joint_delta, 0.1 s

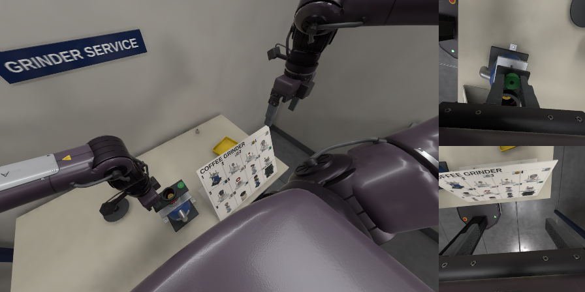R joints 28 141 -16 126 -76 47 112, 284 -427 463, 0 0 -100, 0 -100 0, 110. L joints 102 16 -111 107 -69 6 98, 399 20 217, 0 0 -100, 99 14 0, 24. Torso joints 804. Base. Camera 115 -50 750, 50 -39 -77, -62 -79 0

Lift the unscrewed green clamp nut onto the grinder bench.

R501500500500500500500500 L498502502500496499799476 B500500500
